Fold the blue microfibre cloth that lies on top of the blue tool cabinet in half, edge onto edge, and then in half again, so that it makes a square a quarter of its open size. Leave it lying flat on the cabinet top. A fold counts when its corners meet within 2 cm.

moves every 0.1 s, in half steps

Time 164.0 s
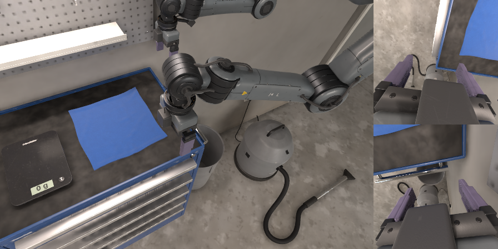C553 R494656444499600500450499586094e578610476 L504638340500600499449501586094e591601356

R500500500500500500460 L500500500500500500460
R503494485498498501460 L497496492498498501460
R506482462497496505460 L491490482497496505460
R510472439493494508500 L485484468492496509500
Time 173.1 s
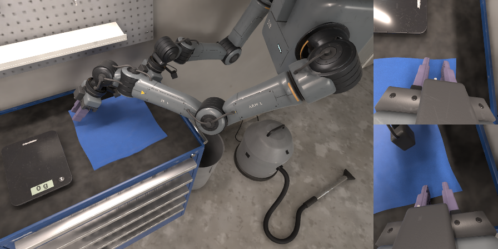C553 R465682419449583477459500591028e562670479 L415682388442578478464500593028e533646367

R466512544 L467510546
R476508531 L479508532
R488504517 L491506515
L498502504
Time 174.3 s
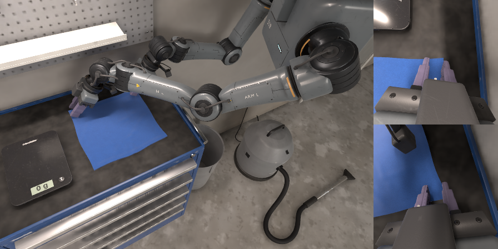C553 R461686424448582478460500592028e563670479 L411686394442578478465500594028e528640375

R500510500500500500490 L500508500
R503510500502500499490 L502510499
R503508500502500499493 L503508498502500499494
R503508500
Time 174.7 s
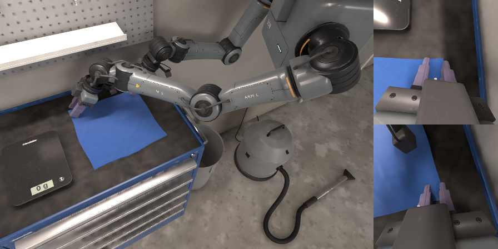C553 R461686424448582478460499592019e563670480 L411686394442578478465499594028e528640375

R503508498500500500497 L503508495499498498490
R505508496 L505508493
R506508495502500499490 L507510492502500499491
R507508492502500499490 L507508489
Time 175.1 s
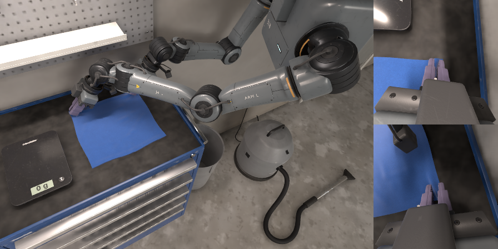C553 R461686423448582478460499592011e563670480 L411686393442578478464499593008e529640374

R507508492502500499493 L507510489499500498495
R506508495502500499494 L505510491
R506508495500500497494 L507510492
R506510495499500498494 L507510492
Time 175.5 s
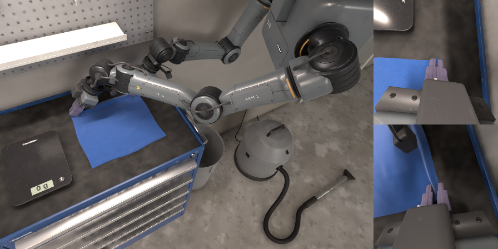C553 R461686422448582478460499592011e562670480 L412686392442578478464499593003e529641373

R506508495 L507510492
hold
R504510499500500497495 L505510493
hold
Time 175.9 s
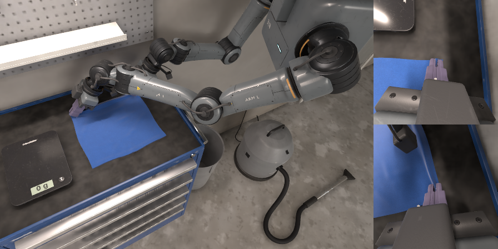C553 R462686421448582478460499592004e562670480 L412686391442578478464499593003e529642373

R504510499502500499500
hold
R506508501502500499490
hold
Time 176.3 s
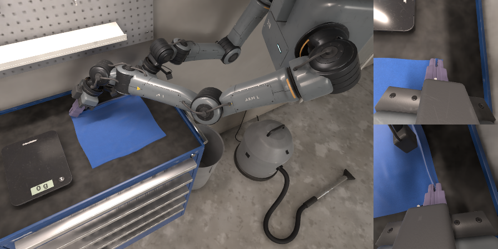C553 R462686421447582478460499592003e562670481 L412686391442578478464500593003e529642373

hold
R510480490502500499500 L510480487509500505500
R517450479506500501500 L519450475519500511500
R520436467507500502500 L521436465523500513500
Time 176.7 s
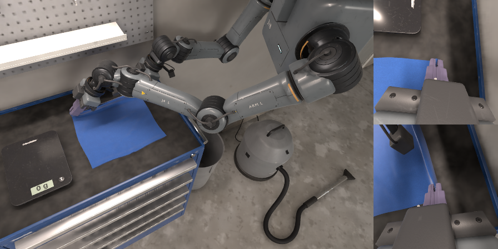C553 R464679418447582480460496592003e559669481 L415679388438577485465489593003e533647369

R518436465507500505500 L519436462523500513500
R522444463507498505500 L522444457515498509500
R528454458507498502500 L528454455
R531462452507500502500 L528464452
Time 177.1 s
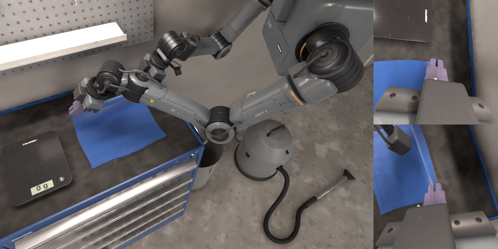C553 R470667409444582484460490591003e550664481 L420667378434574492465479591003e540654364

R530470451505500503500 L529472449
R531484452505500503500 L530486451
R534494453505500503500 L531496452
R531504455 L531504452497500500500
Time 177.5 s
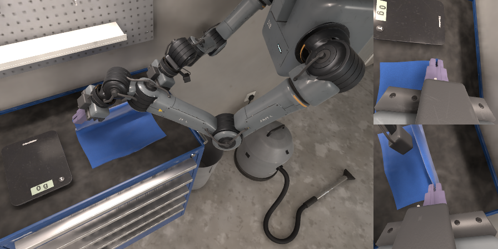C553 R477664398442580488461485591003e543659479 L427665367434575491465480591003e545658361

R529514456 L530512454
R528524458 L527522456497500500500
R524526463 L524526463496500498500
R514516479 L514516479
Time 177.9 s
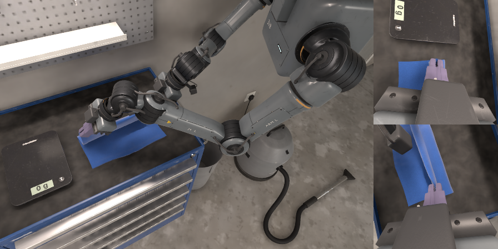C553 R482669390442580488461486591003e542658476 L433669358435575489465482592003e552662358

R505504493
hold
hold
hold
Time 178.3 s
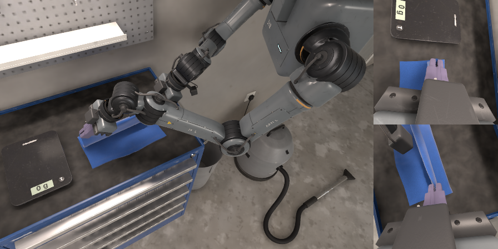C553 R482669389442580487461486591003e542658476 L433669358435575489465482592003e552662358

hold
R502504499 L500502497
R506514485503500500500 L509516488
R513528472 L515530478499502498500
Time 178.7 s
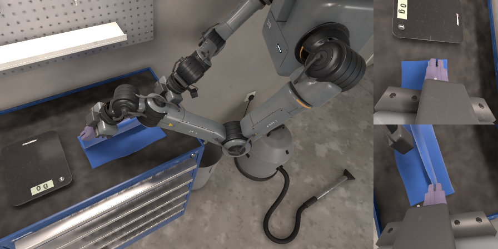C553 R483671387442580488461485591003e541657475 L434671356435575489465483592003e553663358

R515536470501500502500 L517538476
R514542476 L514544479497500500500
R511546481 L512546483496500498500
R509544485500498500517 L510544484496500498517
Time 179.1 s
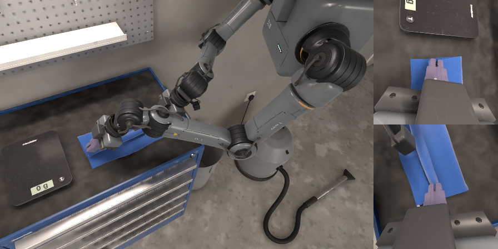C553 R486681382441580489461484591003e541657473 L437681352436576488465485593003e558666357

R507526492 L505528491
R502508499
hold
hold
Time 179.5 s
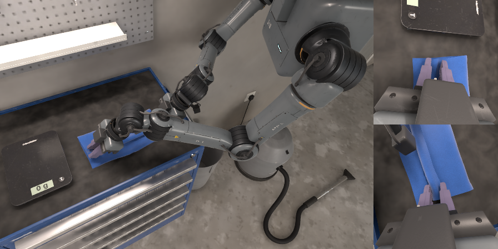C553 R486683381441580488460484590020e542657473 L438683351436576488465486593020e560666356

hold
hold
hold
R500500500
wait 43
R504500492499502498510 L504500492500500500510
R509500485497502500500 L508498484500498500500
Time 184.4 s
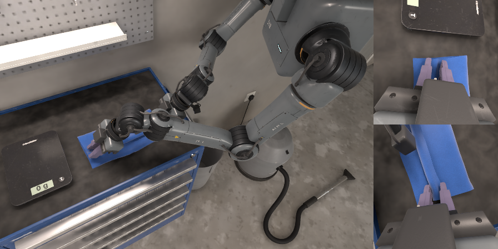C553 R487683381442580488461484591020e542657472 L438683351436576488465486593020e560667356

R512496480 L511496479
R514490482 L514490479500500500500
R512486493499494498500 L510476487499508498500
R513482510496490495500 L502462493496516495500
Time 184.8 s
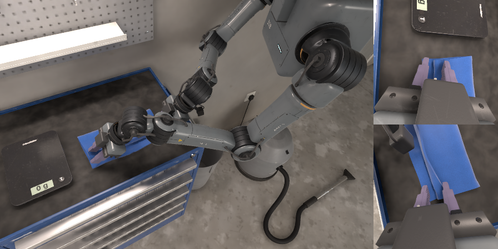C553 R490681377442580486459486590030e542657470 L440680346436576488467486593030e561667357

R518480526495488494500 L498468501497524492500
R524480534496488495500 L497482505495530491506
R532484544496488495500 L496492508493532491500
R537484547496488495500 L496496508493532491500
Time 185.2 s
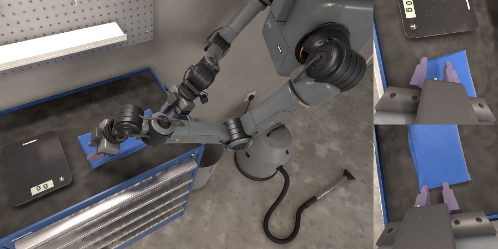C553 R495676385447582478450491586030e549663477 L440675347439580499487492599036e555664364

R541484552496488495500 L496500508493532491500
R542484553496488495500 L495500509493534491500
R542488553496488495500 L496500511493534491500
R538490549496488495500 L494504512493532491500
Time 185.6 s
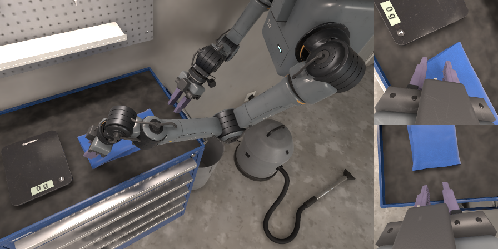C553 R505673397452583471442496581030e563670485 L439675349446584509513498599036e548660369

R535492544496488495500 L494506512493532488500
R530492538496488495500 L496506511493534488500
R521494527 L496506511493534491500
R512498516 L496508511493532491500
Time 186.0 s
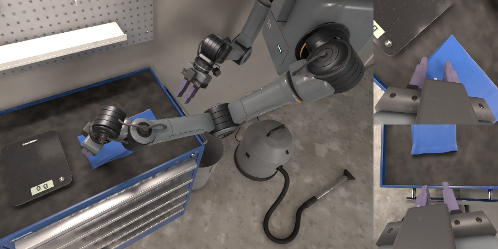C553 R511671405458583465436500576030e578674487 L438677352457589517538501592036e540654370

R503498508502500499500 L496508511493532491500
R501498502 L496508508493532491500
L498510507493532491500
L499510508493532491500
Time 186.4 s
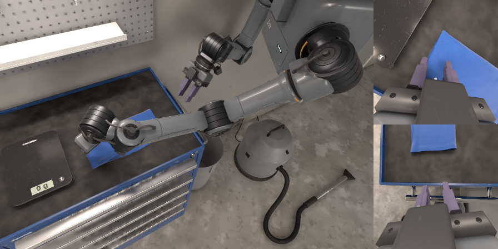C553 R512671406458584465435500576030e578674487 L438679354468592521560503580036e535649367

L497510510494534489500
L498510507494534489500
L500508503493532491500
L502508503494530492500
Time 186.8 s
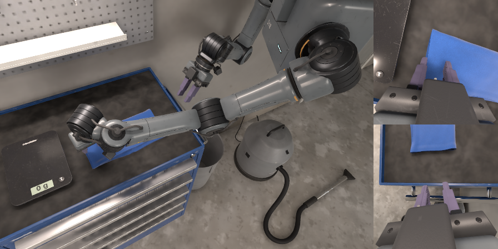C553 R512671406458584465436500576030e578674487 L437681355481596522579501561036e529642363

L501506502496518495500
hold
hold
L498502501500500500500
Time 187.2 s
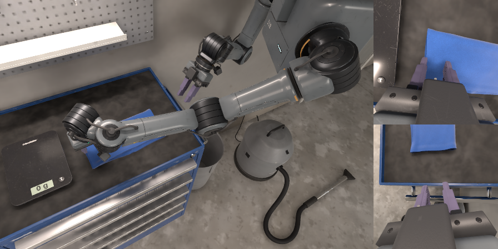C553 R512671406458584465436500576030e578674487 L438682355485596522584500555036e528640362

L498510504
L498518504
L500524503
L500524500
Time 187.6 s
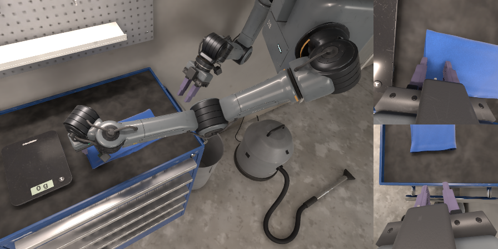C553 R512671406458584465436500576030e578674487 L437686356485596522584500554036e528641361

L502518499
L502512499
hold
L503508500500500500492
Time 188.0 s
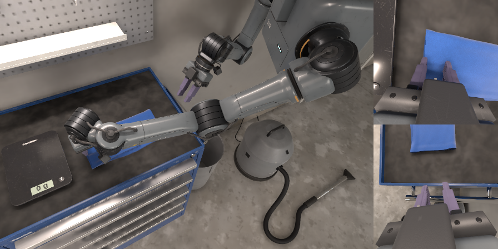C553 R512671406458584465436500576030e578674487 L437687356485596522584500555036e529641360

L504508502
L507508502500500500490
L509508505
L511508507500500500490
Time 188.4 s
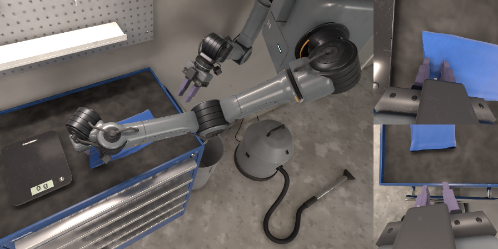C553 R512671406458584465436500576030e578674487 L438687356485596522584501555020e529642361

L511508507500500500490
L509508505499500498492
L509510505500500497492
L509510505502502499495
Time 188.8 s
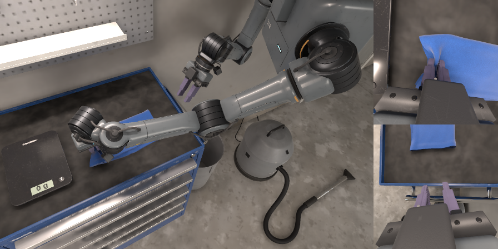C553 R512671406458584465436500576030e578674487 L439687357485596522584501555008e530643362

L511508507500502500495
hold
L507510505
hold
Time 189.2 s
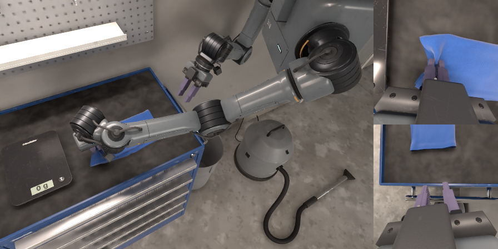C553 R512671406458584465436500576030e578674487 L439687357484596521584502554008e531644363

hold
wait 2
Le509510511
hold
Le513514513
